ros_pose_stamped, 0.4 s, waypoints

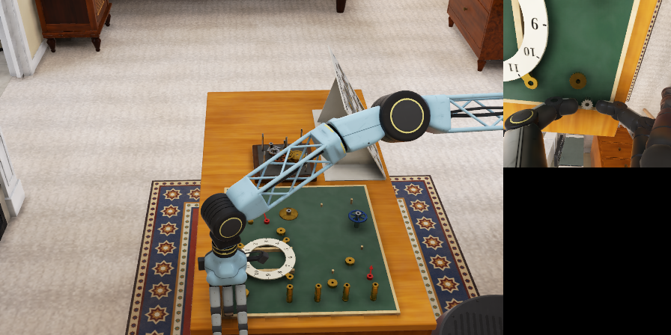R 881 417 14, -1 2 -100, -30 95 2, 27, tips 0 -26 158, 30 124 157, 0 24 160, -30 124 157. Camera 600 1388 1205, 17 -78 -61, -98 -21 -1
pose: {position: {x: 0.8811, y: 0.4172, z: 0.0136}, orientation: {x: 0.150, y: -0.989, z: -0.010, w: 0.003}}
gripper: {position: 0.0274}
thumb: {thumb_x: 0.0000, thumb_y: -0.0264, thumb_z: 0.1575}
index: {index_x: 0.0303, index_y: 0.1243, index_z: 0.1570}
middle: {middle_x: 0.0000, middle_y: 0.0243, middle_z: 0.1601}
ring: {ring_x: -0.0303, ring_y: 0.1242, ring_z: 0.1569}

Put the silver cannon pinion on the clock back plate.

pose: {position: {x: 0.8805, y: 0.4172, z: 0.0125}, orientation: {x: 0.150, y: -0.989, z: -0.011, w: 0.003}}
gripper: {position: 0.0215}
thumb: {thumb_x: 0.0000, thumb_y: -0.0240, thumb_z: 0.1575}
index: {index_x: 0.0303, index_y: 0.1234, index_z: 0.1576}
middle: {middle_x: 0.0000, middle_y: 0.0198, middle_z: 0.1601}
ring: {ring_x: -0.0303, ring_y: 0.1243, ring_z: 0.1569}
